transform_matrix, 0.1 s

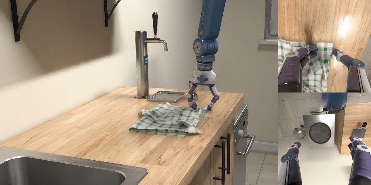R 532 -234 1334, 0 0 -100, 0 100 0, 126, tips 0 -75 146, 12 74 147, -12 74 147. L 457 296 930, 8 -7 -99, -99 -9 -7, 40, tips 0 29 145, 12 -28 147, -12 -28 146. Camera 76 1709 1340, 40 -88 -23, -91 -41 -4
right matrix: -1.000 -0.003 -0.003 0.532 -0.003 1.000 0.000 -0.234 0.003 0.000 -1.000 1.334; gripper: 0.126; thumb: 0.000 -0.075 0.146; index: 0.012 0.074 0.147; middle: -0.012 0.074 0.147
left matrix: 0.080 -0.994 0.076 0.457 -0.994 -0.085 -0.067 0.296 0.073 -0.070 -0.995 0.930; gripper: 0.040; thumb: 0.000 0.029 0.145; index: 0.012 -0.028 0.147; middle: -0.012 -0.028 0.146

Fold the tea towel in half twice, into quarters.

left matrix: 0.081 -0.994 0.077 0.461 -0.994 -0.086 -0.065 0.296 0.071 -0.072 -0.995 0.931; gripper: 0.041; index: 0.012 -0.029 0.147; middle: -0.012 -0.029 0.147
